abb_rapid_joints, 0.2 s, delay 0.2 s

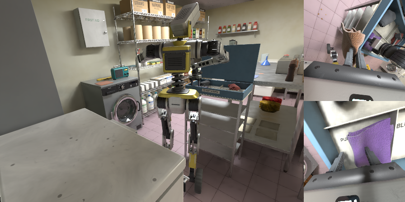R joints 73 21 -99 83 75 -77 87, 450 -78 841, -2 -5 -100, -36 -93 6, 62. L joints 72 43 -72 96 94 -79 48, 466 117 1002, -2 -42 -91, -3 -91 42, 11. Torso joints 469. Base. Camera -1105 -228 1266, 87 36 -34, 36 -93 -6
T_ROB_R: MoveAbsJ [72.7,20.8,-98.5,82.7,75.1,-77.1,86.7], vmax, fine, tool0;
T_ROB_R: g_MoveTo 62.0;
T_ROB_L: MoveAbsJ [72.4,43.1,-71.5,96.4,94.4,-78.9,47.8], vmax, fine, tool0;
T_ROB_L: g_MoveTo 10.7;
Set_torso [468.8];
Set_base [0.0,0.0,0.0];

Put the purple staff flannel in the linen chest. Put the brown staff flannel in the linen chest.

T_ROB_R: MoveAbsJ [73.0,22.0,-98.2,84.2,75.2,-77.3,86.8], vmax, fine, tool0;
T_ROB_L: MoveAbsJ [72.4,43.1,-71.6,96.4,94.4,-79.0,47.7], vmax, fine, tool0;
T_ROB_L: g_MoveTo 7.5;
